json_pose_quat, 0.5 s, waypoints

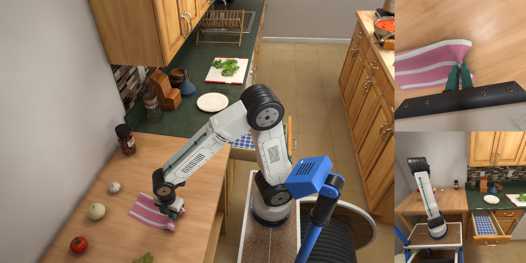R 629 155 957, 0 0 -100, -98 19 0, 7. Camera 304 666 1924, 24 -71 -66, -96 -26 -8
{"arm": {"position": [0.629, 0.155, 0.957], "rotation": [0.002, 0.638, -0.770, 0.000], "gripper": 0.007}}

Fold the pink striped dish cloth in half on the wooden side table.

{"arm": {"position": [0.634, 0.155, 0.981], "rotation": [0.001, 0.637, -0.771, 0.000]}}
